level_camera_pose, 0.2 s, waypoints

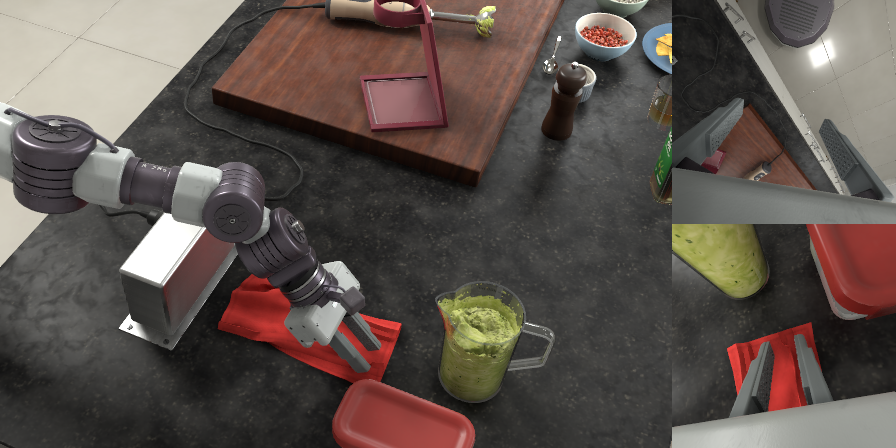R 72 1009 660, 59 77 -26, -42 1 -91, 28. L -360 708 1265, 0 100 0, -36 0 93, 104. Camera 1025, 2 74 67, 100 -2 0
R518752415559577474458501409028 L410677566500600500464500593104

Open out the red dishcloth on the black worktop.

R516753411558577474458501409028
